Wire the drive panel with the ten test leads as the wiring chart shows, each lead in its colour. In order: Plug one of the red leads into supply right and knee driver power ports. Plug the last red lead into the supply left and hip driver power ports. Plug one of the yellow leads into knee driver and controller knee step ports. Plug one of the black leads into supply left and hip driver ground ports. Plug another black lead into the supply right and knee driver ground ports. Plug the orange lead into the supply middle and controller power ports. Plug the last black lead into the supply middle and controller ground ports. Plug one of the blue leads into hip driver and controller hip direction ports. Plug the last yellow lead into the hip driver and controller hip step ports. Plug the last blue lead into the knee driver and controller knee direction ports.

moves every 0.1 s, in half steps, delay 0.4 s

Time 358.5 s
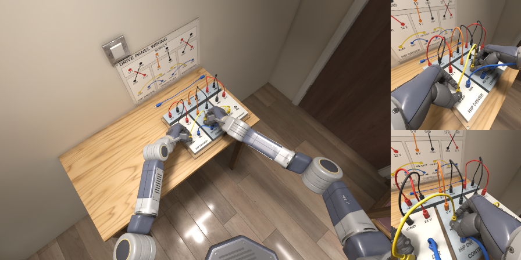C563 R503728374444582509511497599000t517540623i516560626m507545563r490543556l478542551e592684297 L485724352556582511520499402000t516463623i516443626m507455563r490457556l478459551e449684244

hold
L501532496
hold
hold
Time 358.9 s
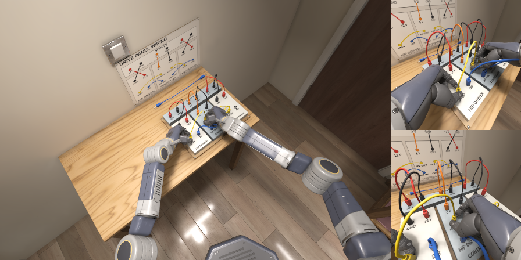C563 R503728374443582509511497599000t517541623i516560626m507545563r490543556l478542551e592684297 L485727352557582512520500402000t518462623i516442626m507455563r490457556l478459551e450686243

R504512499 L502514498
R500496500e499488506 L502502502
R500494500 L502500502
R502494498t504536479i509457474 L500500498t502470485i507533482
R502494498500500500500t503527487i507464482m500500502r500499502l500499501 L500500498t500489496i502512496
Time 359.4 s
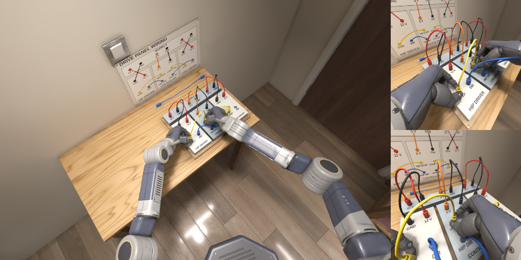C563 R503728374444582509511497599000t517541623i516560626m507545563r490543556l478542551e592684297 L484728352557582511520500402000t519462623i516442626m507455563r490457556l478459551e450687243

Rt501507497i503485494m500499507r500499504l501498505 Lt500501500i500499500
Rt499493501i500501499r500497507l500499506 Lt500502500i500498500
Rt499491501i499503499r500498508l501498507 Lt500502500i500496500
Rt499491501m499500504 Lt500503500i500496500
